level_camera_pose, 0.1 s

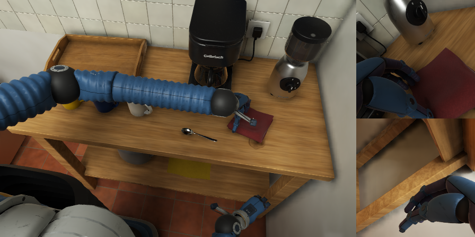R 296 1052 244, 40 91 14, 70 -40 59, 15, tips 15 27 144, 23 56 142, 6 56 142, -11 57 138. L 219 794 510, 17 98 -4, -49 5 -87, 87, tips 15 9 141, 23 -92 142, 6 -94 143, -11 -92 138. Camera 1667, -1 84 55, 100 2 0
R574763311540591514570460559015t500500500i500500500m500500500r500500500 L555698377517598496451505413087t500500500i500500500m500500500r500500500

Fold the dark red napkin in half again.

L554694377522597508455517413087t500500499m500502499r500501500
